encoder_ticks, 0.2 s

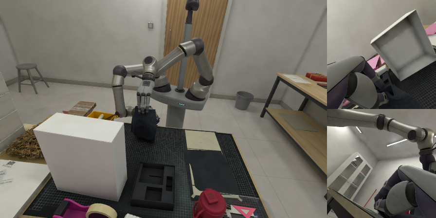R joints 14 72 94 84 87 -166, 436 1 38, 12 92 -36, 10 36 93, 0, tips 17 43 138, 23 56 138, 5 55 138, -12 53 134. L joints -30 47 90 -88 50 108, 673 17 231, 25 8 -97, -91 -33 -26, 0, tips 15 -39 137, 23 -54 138, 6 -55 138, -12 -52 134. Camera 1281 368 654, -81 -31 -50, -40 91 7
2210,2869,3112,2999,3041,159,0,17,43,138,23,56,138,5,55,138,-12,53,134,1701,2586,3068,1051,2622,3272,0,15,-39,137,23,-54,138,6,-55,138,-12,-52,134

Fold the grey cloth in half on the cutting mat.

2210,2860,3133,2999,3039,148,0,19,67,129,22,41,132,5,49,135,-12,53,134,1726,2618,3032,1017,2612,3281,0,21,-78,119,21,-31,127,5,-43,132,-12,-52,134
